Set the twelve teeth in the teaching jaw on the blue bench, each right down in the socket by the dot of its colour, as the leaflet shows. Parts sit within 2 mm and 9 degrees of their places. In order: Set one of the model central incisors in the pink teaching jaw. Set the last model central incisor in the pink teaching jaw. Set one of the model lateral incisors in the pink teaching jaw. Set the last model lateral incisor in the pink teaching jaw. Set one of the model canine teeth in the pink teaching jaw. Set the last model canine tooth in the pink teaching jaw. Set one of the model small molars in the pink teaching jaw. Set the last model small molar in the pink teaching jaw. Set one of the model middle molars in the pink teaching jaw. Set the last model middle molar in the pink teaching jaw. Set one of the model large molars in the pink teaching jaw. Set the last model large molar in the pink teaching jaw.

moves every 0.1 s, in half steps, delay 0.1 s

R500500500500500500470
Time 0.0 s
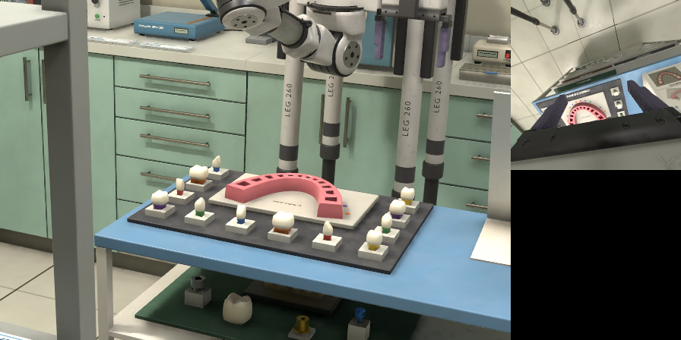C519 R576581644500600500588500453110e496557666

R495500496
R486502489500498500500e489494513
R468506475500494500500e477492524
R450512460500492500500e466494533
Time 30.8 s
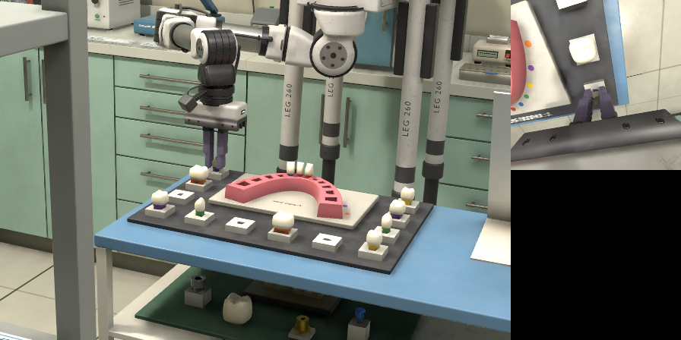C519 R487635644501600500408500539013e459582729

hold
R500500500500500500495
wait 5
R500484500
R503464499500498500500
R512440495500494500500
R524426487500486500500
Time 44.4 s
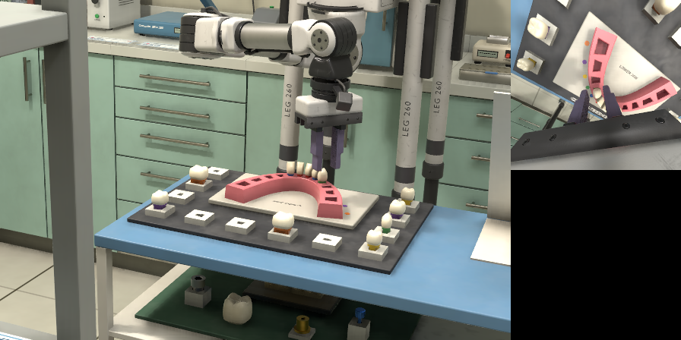C519 R537623609501600500409501458026e477576677

R547492418501486503500
R555498405499470502500
R559504397499450502500
R560512400498432499500
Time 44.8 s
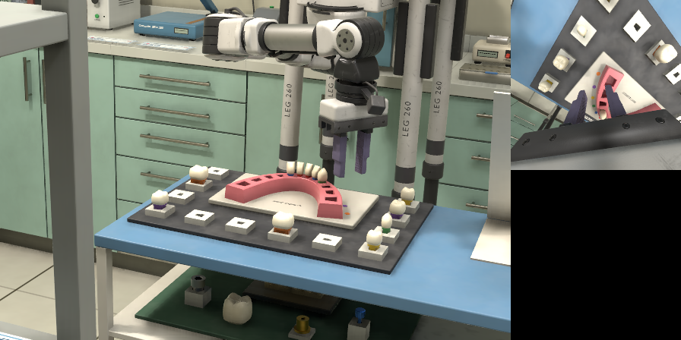C519 R547621592500600501416501446034e489575664

R553520410498424499500
R544524424498428499500
R531522446497446501500
R518516467497464501500
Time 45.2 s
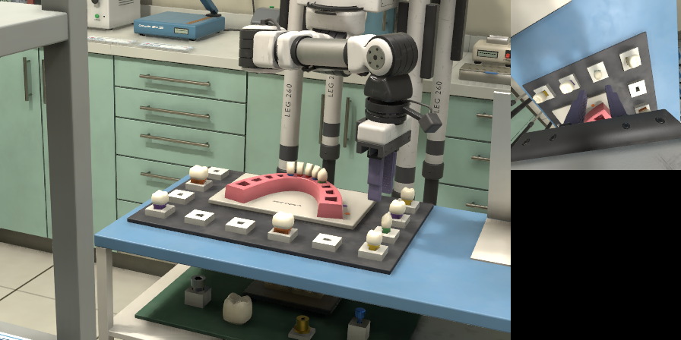C519 R557624575500600501451501413034e507577651

R508510484
R502504492500494500500
hold
R500500500
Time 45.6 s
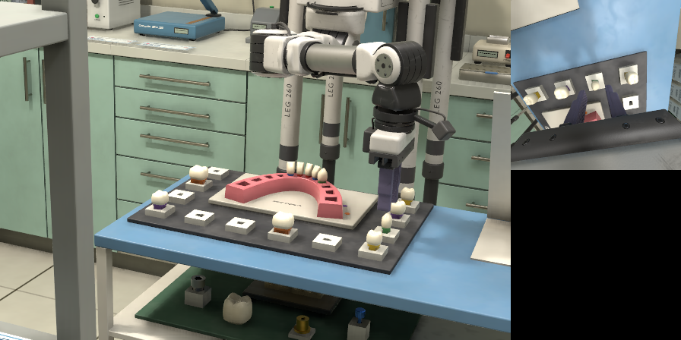C519 R559626572500600501462501408034e512579648

hold
R499506502
R499520502498500499500
R500532500
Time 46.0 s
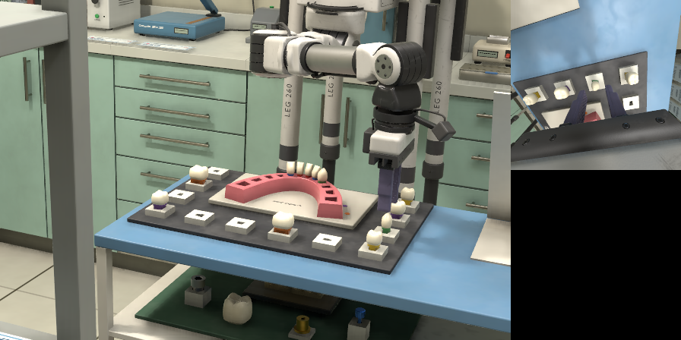C519 R559627572500600501462501408034e512579648

R500538500
R502534501
R500526500
R500516500
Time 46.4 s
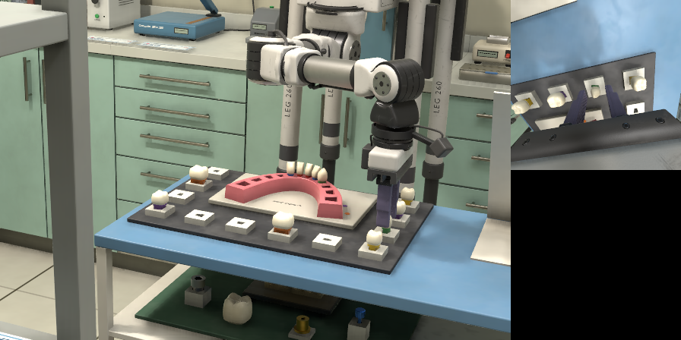C519 R559634572500600500462500408034e511582649

hold
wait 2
R500500500500500500476
hold
hold
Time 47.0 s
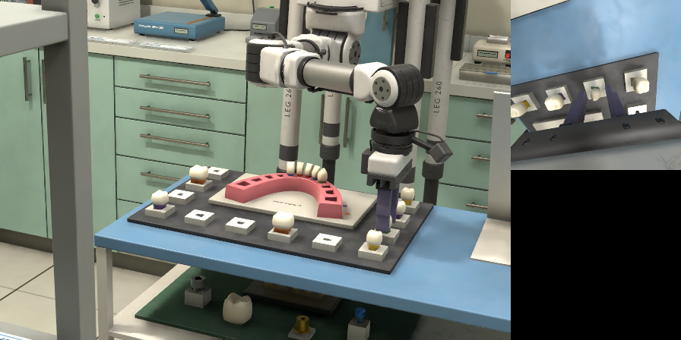C519 R559635572500600500462500408034e511583649

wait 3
R500500500500500500494
hold
hold
R500484500
R499464502
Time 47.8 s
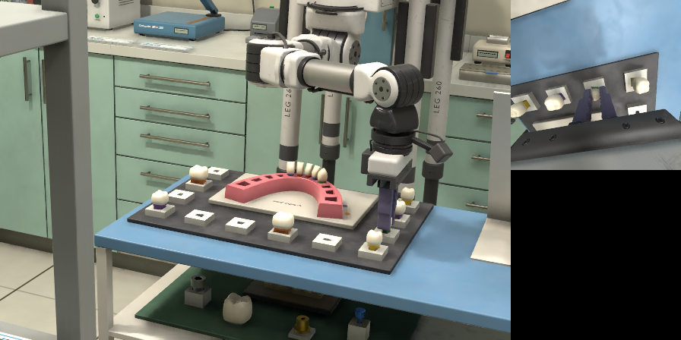C519 R559635572500600500462500408015e511583649

R494440508500498500500
R484426519500492500500
R466422537500484500500
R450430556500476500500
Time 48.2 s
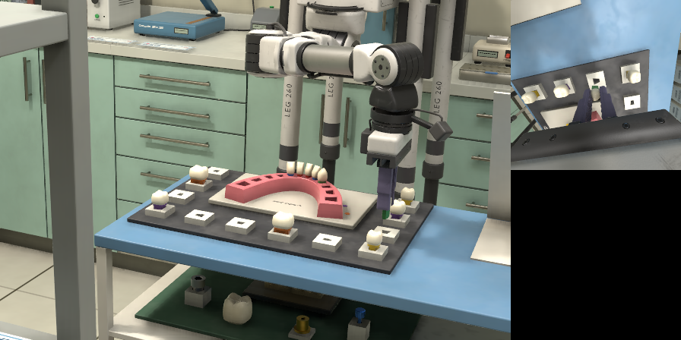C519 R558625574500600500464500407015e510578650

R434456575502470501500e418488554
R425478586502464501500e409484569
R418494591503462499500e404482582
R417498593503462499500e410486588
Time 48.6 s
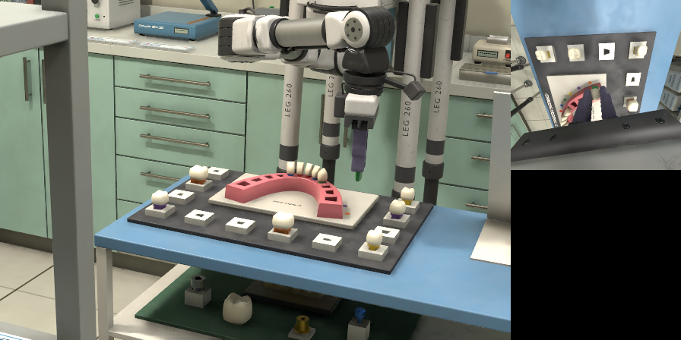C519 R546615588500600499483499402015e494573660

R418500596503462499500
R419504594502460501500
R424506587502462501500e435488597
R433510578502464501500e450482589
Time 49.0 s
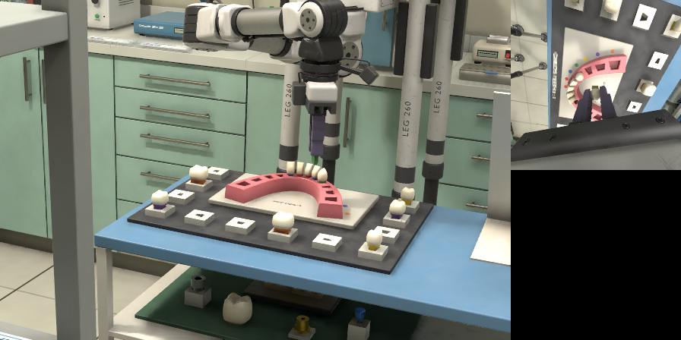C519 R529615606500600500509500400015e477572679

R447514563503470499500
R461518543503476499500
R479516521503486499500
R491512509500492500500
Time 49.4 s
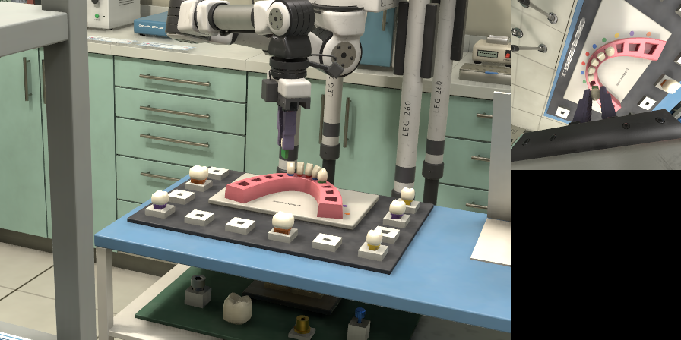C519 R518617619500600501531501405015e469571694

R499506502
hold
hold
R501510498
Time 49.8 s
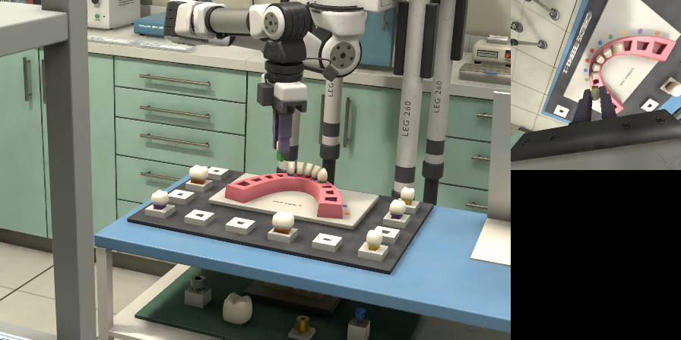C519 R517619620500600501534501406015e468573695

R503518499
R502528501
R500532500
R498532499
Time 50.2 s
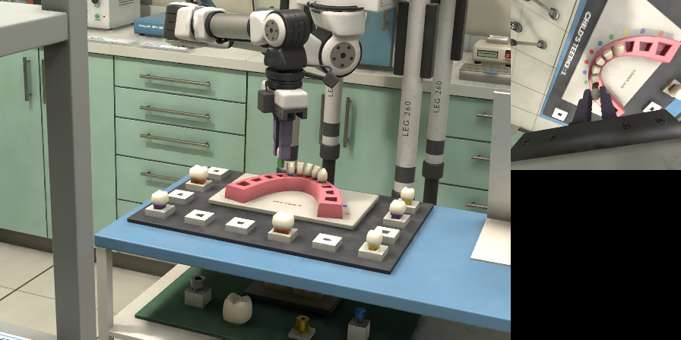C519 R517623621500600501534501406015e468574695

R500528500
R500524500
R500520500
R500514500
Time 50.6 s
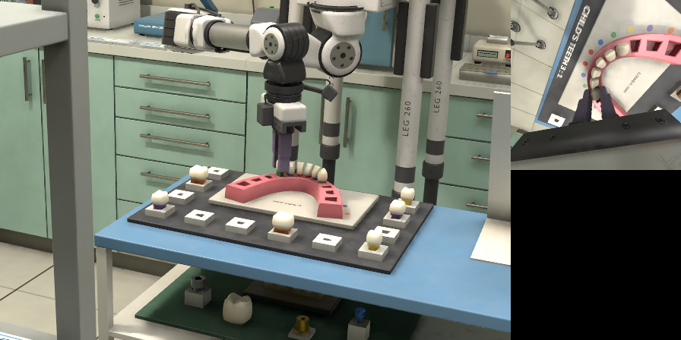C519 R517628620501600501534501406015e467577695

R500510500
R500506500
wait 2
R500504500500500500514
R500504500500500500511
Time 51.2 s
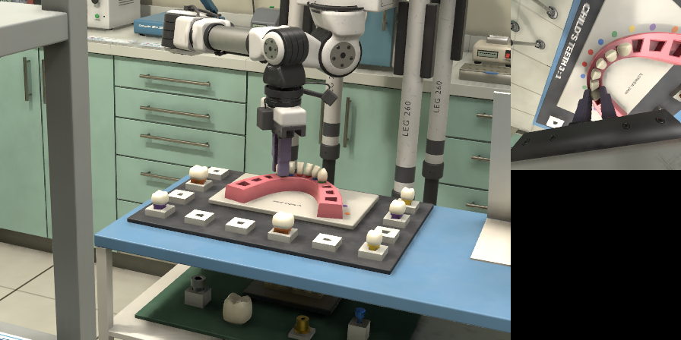C519 R517630621501600501534500406015e467578695

hold
hold
hold
hold
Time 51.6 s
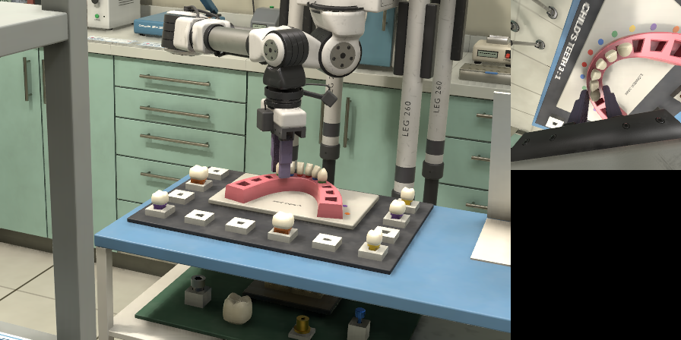C519 R517630621501600501534500406026e467578695

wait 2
R500488500
R500474500
R501462498
R502458496500502500513
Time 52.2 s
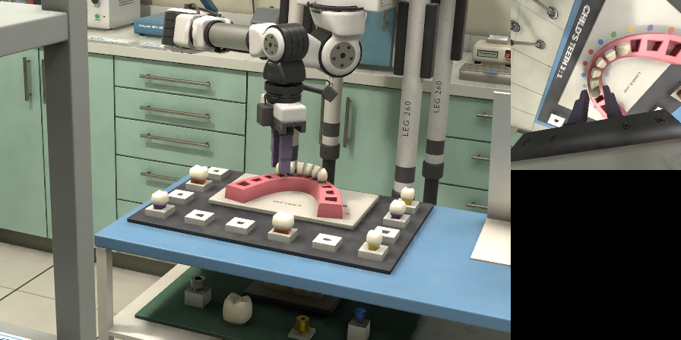C519 R517627620501600501534500406026e467577695

R507468486500506500500
R517480470500510500500
R530492448500516500500
R539498425500524500500
